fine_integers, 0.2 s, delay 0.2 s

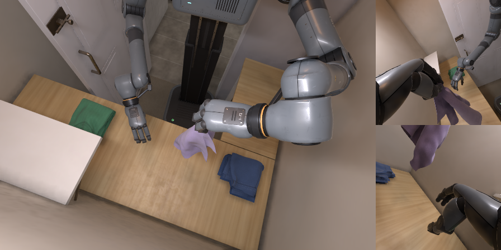R 516 -162 1030, 29 23 -93, 83 42 36, 61, tips 17 8 124, 27 85 125, 6 85 125, -16 86 121. L 556 58 1427, -13 -15 -98, -4 99 -15, 0, tips 16 -45 121, 24 -57 125, 6 -55 124, -13 -50 121. Base. Camera 749 6 1887, -34 1 -94, -21 98 8
51570,-16238,102956,15322,25314,5287,6058,1705,826,12385,2707,8533,12462,560,8536,12468,-1605,8554,12088,55591,5753,142722,456,-30003,2298,0,1575,-4527,12067,2438,-5682,12452,560,-5508,12391,-1287,-5046,12095,0,0,0

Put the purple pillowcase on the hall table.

52158,-15769,103830,16441,26442,6330,6371,1702,601,12386,2709,8656,12463,560,8636,12468,-1605,8654,12088,55608,5725,142720,452,-30001,2294,0,2044,-6430,11138,2348,-4097,11772,560,-4818,12065,-1296,-5039,12097,1,0,3
